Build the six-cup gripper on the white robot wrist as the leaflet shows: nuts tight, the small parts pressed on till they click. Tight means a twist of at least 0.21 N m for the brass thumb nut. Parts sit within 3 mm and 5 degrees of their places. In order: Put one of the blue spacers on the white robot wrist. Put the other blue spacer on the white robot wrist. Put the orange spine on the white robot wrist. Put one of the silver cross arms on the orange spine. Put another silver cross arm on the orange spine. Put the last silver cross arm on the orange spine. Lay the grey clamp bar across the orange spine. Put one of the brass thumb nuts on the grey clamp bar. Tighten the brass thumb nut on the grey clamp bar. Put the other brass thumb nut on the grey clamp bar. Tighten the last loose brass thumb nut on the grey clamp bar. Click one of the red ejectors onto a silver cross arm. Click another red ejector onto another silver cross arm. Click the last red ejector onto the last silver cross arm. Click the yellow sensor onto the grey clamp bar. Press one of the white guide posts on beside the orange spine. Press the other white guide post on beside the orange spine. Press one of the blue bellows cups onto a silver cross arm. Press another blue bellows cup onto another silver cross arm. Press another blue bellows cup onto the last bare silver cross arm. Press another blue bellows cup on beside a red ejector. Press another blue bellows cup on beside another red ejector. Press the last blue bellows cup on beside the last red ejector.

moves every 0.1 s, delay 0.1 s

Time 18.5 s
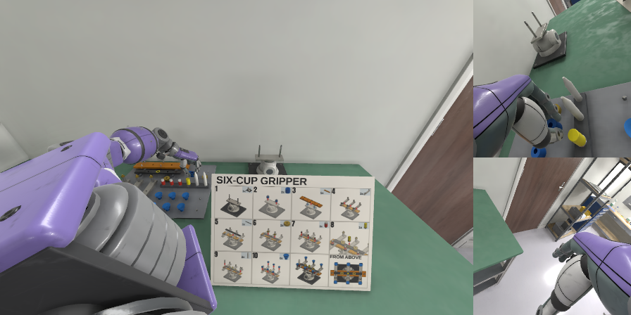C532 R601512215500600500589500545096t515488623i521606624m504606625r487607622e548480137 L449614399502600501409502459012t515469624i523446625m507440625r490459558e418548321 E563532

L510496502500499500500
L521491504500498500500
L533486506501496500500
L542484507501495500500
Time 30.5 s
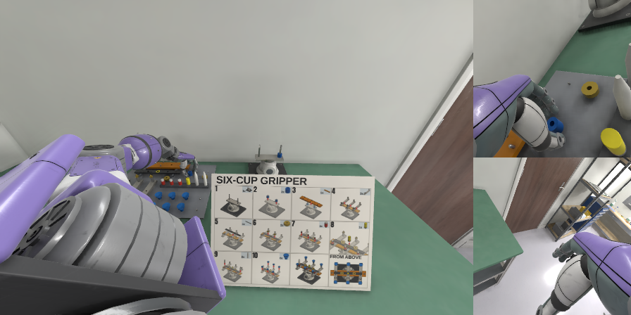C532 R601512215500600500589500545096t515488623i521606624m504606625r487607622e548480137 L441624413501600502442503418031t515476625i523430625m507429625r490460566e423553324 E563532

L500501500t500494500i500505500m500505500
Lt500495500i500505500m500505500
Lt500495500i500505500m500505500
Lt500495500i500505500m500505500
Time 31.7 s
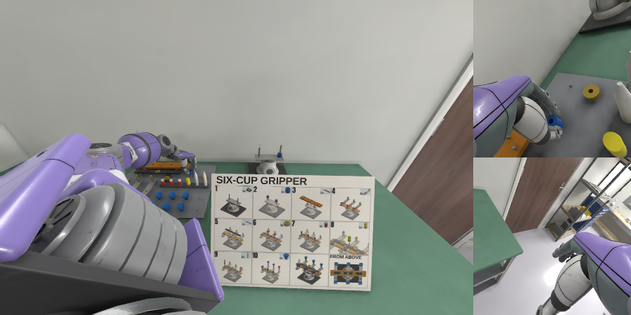C532 R601512215500600500589500545096t515488623i521606624m504606625r487607622e548480137 L441621414501600502442503418013t516466624i524439625m506437626r490460562e422552324 E563532

L500483501
L500487500r500499497
L500492500
hold
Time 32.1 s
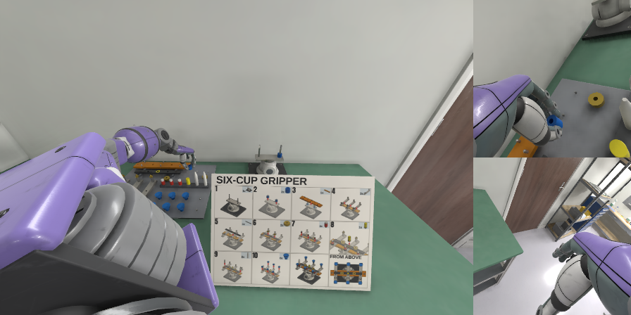C532 R601512215500600500589500545096t515488623i521606624m504606625r487607622e548480137 L441614414501600502443503418013t516466624i524439625m506437626r490459558e421549324 E563532

Lm500509496r500499499
hold
L502499501
L511495501500498500500r500499499
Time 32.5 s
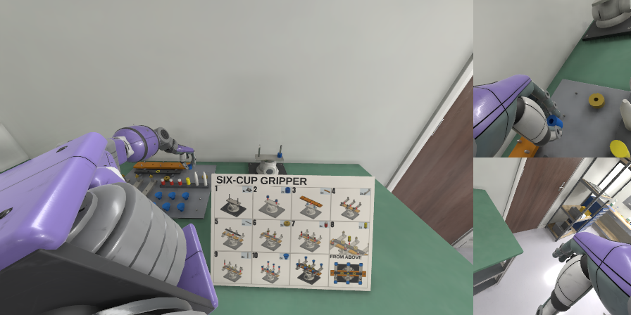C532 R601512215500600500589500545096t515488623i521606624m504606625r487607622e548480137 L441614414501600502442503418013t516466624i524439625m507437625r490458557e420548323 E563532

L522489502500497500500
L533485501500496500500
L540483501501496500500t501483495i498508497m499510496
L546480501501495500500t501482494i498509497
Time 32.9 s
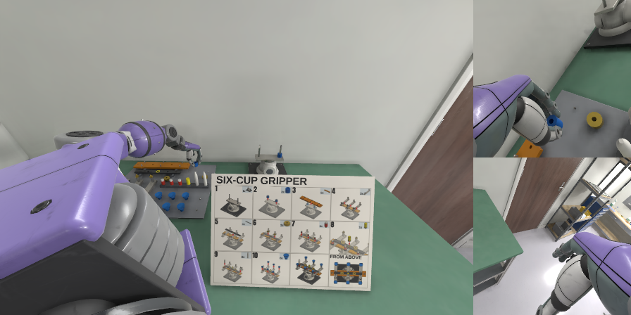C532 R601512215500600500589500545096t515488623i521606624m504606625r487607622e548480137 L452609414501600502446503416013t516466624i524439625m507438625r490457556e421545324 E563532

L549478503501494500500t501480493i498510496m499511495e509488509
L552477504501494500500
L550477504501494500500
L550476502501494500500i498509497
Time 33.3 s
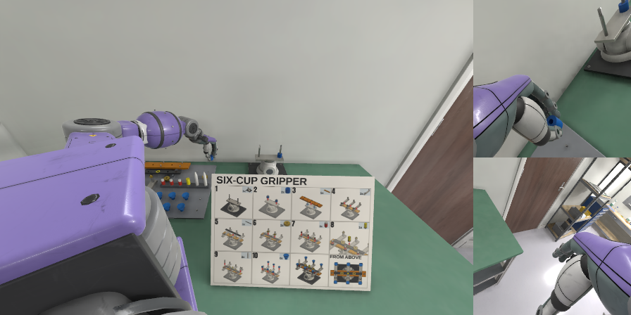C532 R601512215500600500589500545096t515488623i521606624m504606625r487607622e548480137 L472601416500600504453504412012t515466624i524440625m506438625r490457556e424539328 E563532

L550475502501494499500
L550476502501494499500
L551477503501495500500
L549479503501495500500
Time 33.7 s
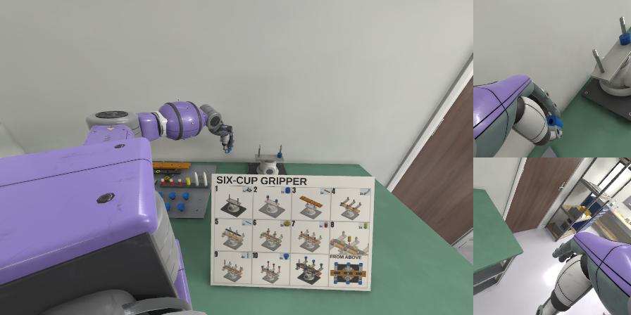C532 R601512215500600500589500545096t515488623i521606624m504606625r487607622e548480137 L493590417501600506461505408012t515466624i523440625m506438625r490457556e433537334 E563532

L547480504501494500500
L544482504501495500500
L543483503501495500500
L541485502501495500500
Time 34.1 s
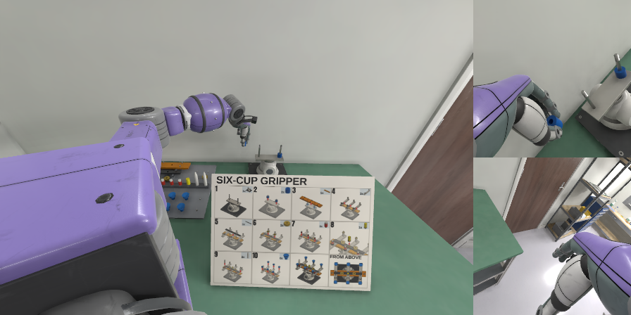C532 R601512215500600500589500545096t515488623i521606624m504606625r487607622e548480137 L512582418500600507468506406012t515466624i523440625m506438625r490457556e446536341 E563532

L539487502501496500500
L533494502501497500500
L525502502501497500500
L513508502e513498503
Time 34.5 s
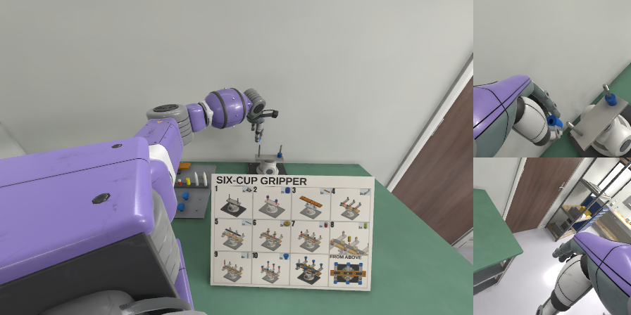C532 R601512215500600500589500545096t515488623i521606624m504606625r487607622e548480137 L527578419500600508473507404012t515466624i523440625m506438625r490457556e460536345 E563532

L505509501
L500506501500500500500
L499504500
hold
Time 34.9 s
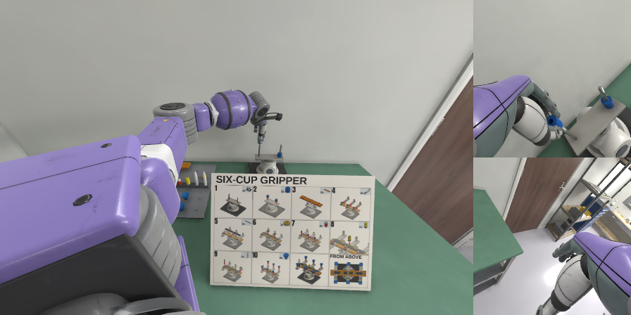C532 R601511215500600500589500545096t515488623i521606624m504606625r487607622e548480137 L529581420499600508474507404012t515466624i523440625m506438625r490457556e463535345 E563532

hold
hold
L501502501
L502503502
L502504501
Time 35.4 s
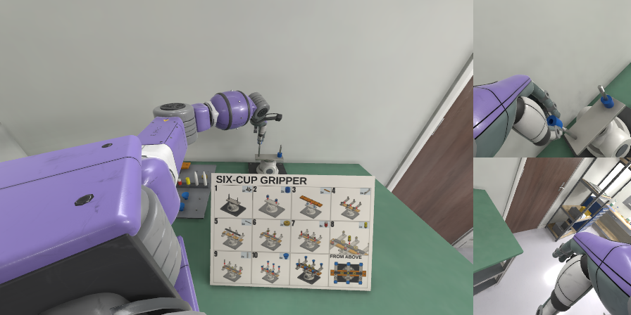C532 R601511215500600500589500545096t515488623i521606624m504606625r487607622e548480137 L529581420499600508474507404012t515466624i523440625m506438625r490457556e463535345 E563532

L501504500
L500505500
L500505500
L500504500
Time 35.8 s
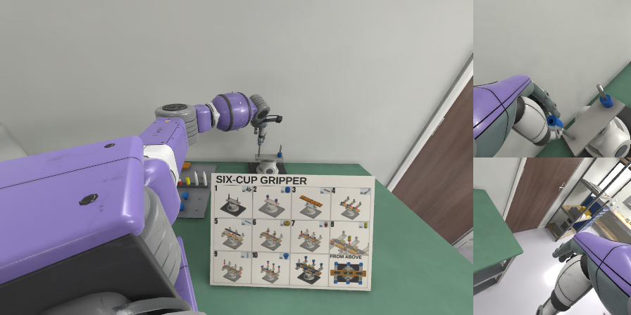C532 R601511215500600500589500545096t515488623i521606624m504606625r487607622e548480137 L529584420499600508474507404012t515466624i523440625m506438625r490457556e464536345 E563532

L500503500
hold
hold
hold
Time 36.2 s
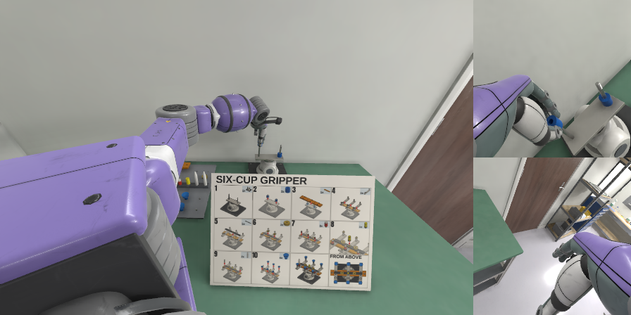C532 R601511215500600500589500545096t515488623i521606624m504606625r487607622e548480137 L529585420499600508474507404012t515466624i523440625m506438625r490457556e464536345 E563532

L500506500
L499512500t500480493
L499516499
L500516499
L500517499
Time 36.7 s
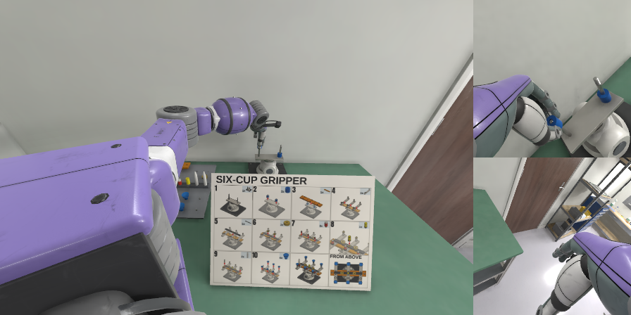C532 R601511215500600500589500545096t515488623i521606624m504606625r487607622e548480137 L529589420499600508474507404012t515466624i523440625m506438625r490457556e464537345 E563532

L500517500
L500517500
L500516499
L500514499
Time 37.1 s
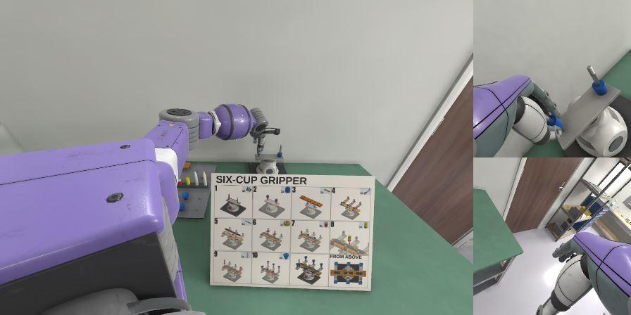C532 R601511215500600500589500545096t515488623i521606624m504606625r487607622e548480137 L529596420499600508474507404012t514466624i523440625m506438625r490457556e465539345 E563532

L500511500
L500507500
hold
hold
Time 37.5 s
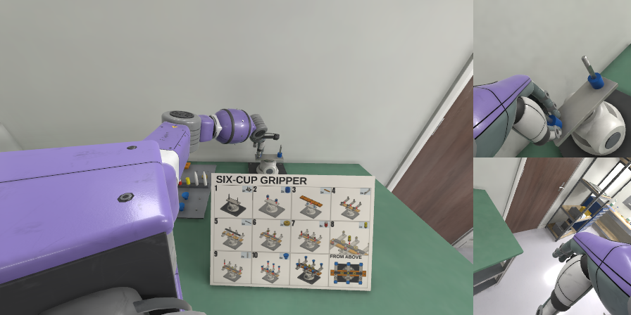C532 R601511215500600500589500545096t515488623i521606624m504606625r487607622e548480137 L529600420500600508474508404012t514466624i523440625m506437625r490457556e465540346 E563532

hold
Lt501490497i499505498m500506498
Lt501500500i500500501m500501500
Lt500501500i500499500m500499500
Lt500501500i500499500m500499500
Lt500502500i500498500m500498500
Lt500503500i500497500m500498500
Lt500511500i500491500m500491500r500501504
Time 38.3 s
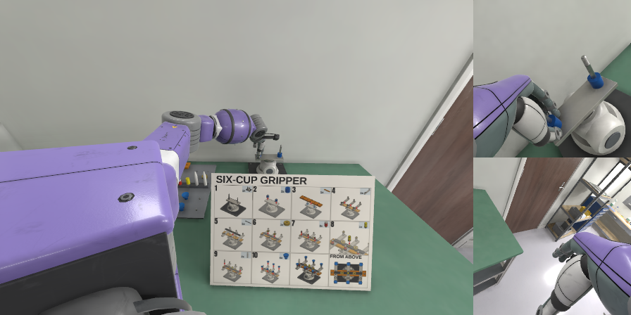C532 R601511215500600500589500545096t515488623i521606624m504606625r487607622e548480137 L529600420499600508474507404017t514468624i524437626m505435626r490457556e465540345 E563532

Lt501514500i500491500m501491500r500502506
Lt501514500i500494500m501495500r500503507
Lt501505500m501500500r500501505
Lt500499500r500500504
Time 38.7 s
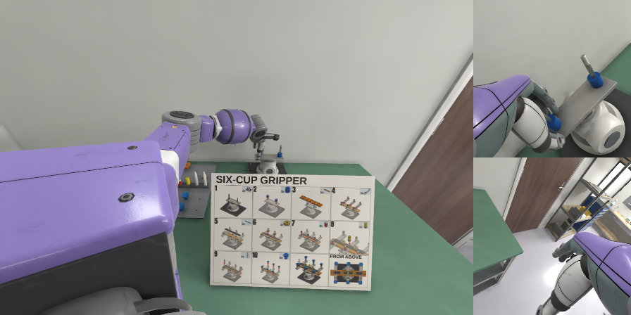C532 R601511215500600500589500545096t515488623i521606624m504606625r487607622e548480137 L529601420499600508474507404038t515480624i524428626m506426626r490459562e465540345 E563532

Lt500497501
L499493500t500497500
L499481500
L500470500
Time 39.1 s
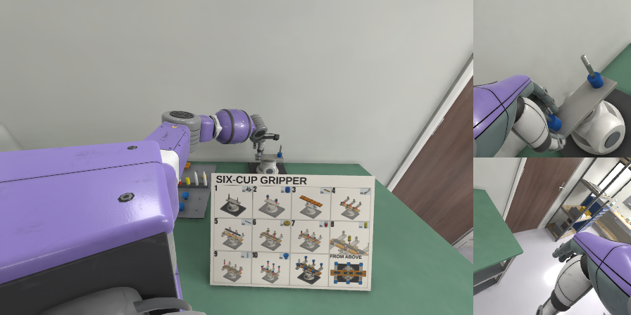C532 R601511215500600500589500545096t515488623i521606624m504606625r487607622e548480137 L529600420499600508474507404037t515479625i524428626m507427626r490459566e465540345 E563532

L500462500
L501460500
L502465499
L502471500
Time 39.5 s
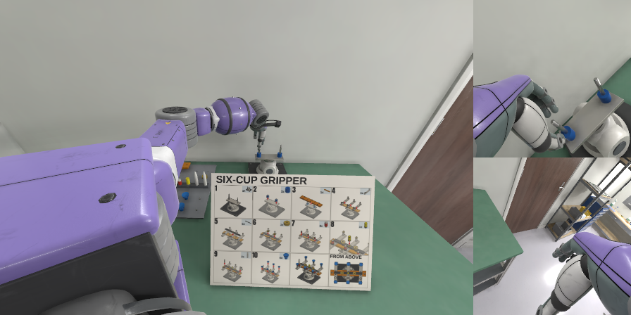C532 R601511215500600500589500545096t515488623i521606624m504606625r487607622e548480137 L529585420500600508474508404036t515478624i524428626m507427626r490459566e464537345 E563532

L501478500e501491500
L500486500
L500494500
hold
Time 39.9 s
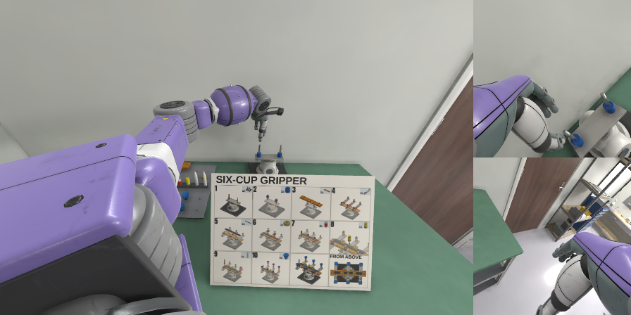C532 R601511215500600500589500545096t515488623i521606624m504606625r487607622e548480137 L530576420500600508474508404036t515478624i524428626m507427626r490459566e464534345 E563532

hold
hold
B497501500
B489506501
B478512501
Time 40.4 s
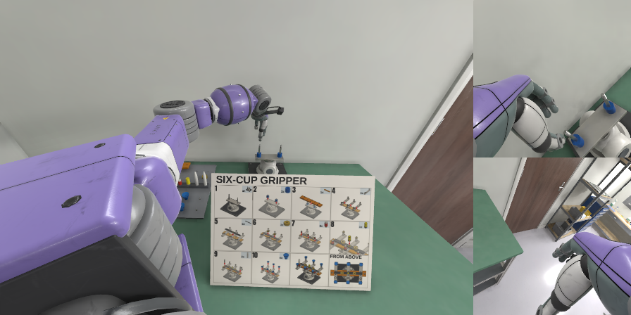C532 R601511215500600500589500545096t515488623i521606624m504606625r487607622e548480137 L530575420499600508474507404036t515478624i524428626m507427626r490459566e464534345 E563532

B467518502
B457523503
B449527503
B443530503
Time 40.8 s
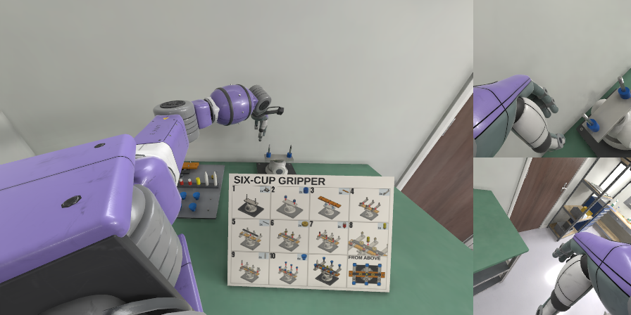C532 R601511215500600500589500545096t515488623i521606624m504606625r487607622e548480137 L529575420499600508474507404036t515478624i524428626m507427626r490459566e464534345 E563532

B442531503
B442532504
L500500500 B445530503
B450526503
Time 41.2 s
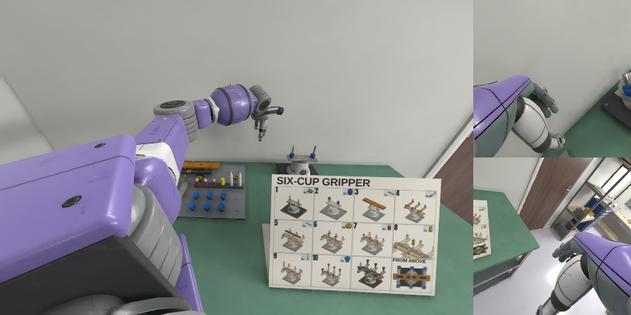C532 R601511215500600500589500545096t515488623i521606624m504606625r487607622e548480137 L530575420499600508474507404036t515478624i524428626m507427626r490459566e464534345 E563532

B459522502
B468517502
B480511501
hold
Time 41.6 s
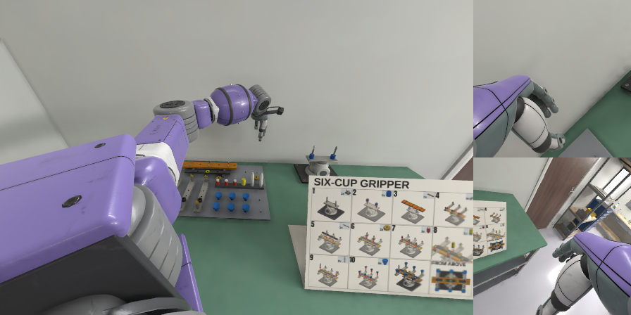C532 R601511215500600500589500545096t515488623i521606624m504606625r487607622e549480137 L530575420500600508474508404036t515478624i524428626m507427626r490459566e465534346 E563532

hold
hold
L494497501500499500500 B499501500
L482496503
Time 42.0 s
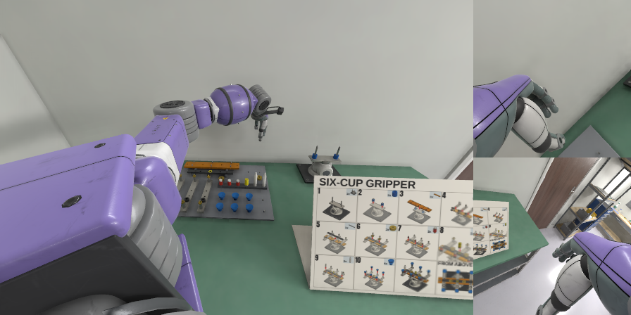C532 R601511215500600500589500545096t515488623i521606624m504606625r487607622e548480137 L529575420499600508474507404036t515478624i524428626m507427626r490459566e463534345 E563532

L470503505499497499500
L466514505499496500500
L465521505499496500500
L464524504499497500500
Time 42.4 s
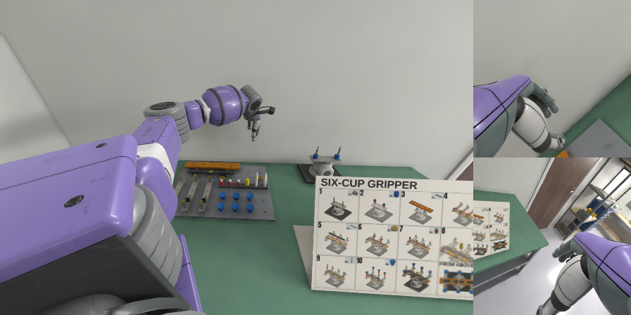C532 R601511215500600500589500545096t515488623i521606624m504606625r487607622e548480137 L520577421500600507478507403036t515478624i524428626m507427626r490459566e458535344 E563532

L461526504499497500500
L460528504499496500500
L459530505499496499500
L457532506499496499500
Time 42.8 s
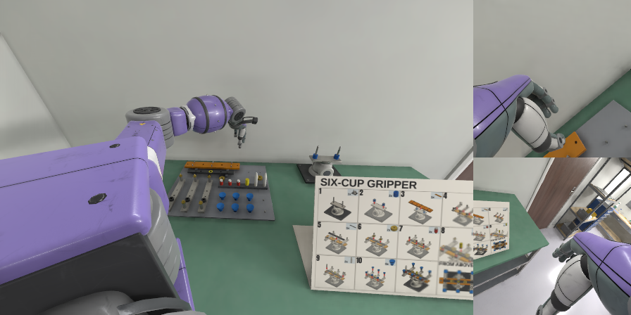C532 R601511215500600500589500545096t515488623i521606624m504606625r487607622e548480137 L504588423499600506483506402036t515478624i524428626m507427626r490459566e448537341 E563532

L457531506499496500500
L457530505499496500500
L458529504499496500500
L462526504499496500500
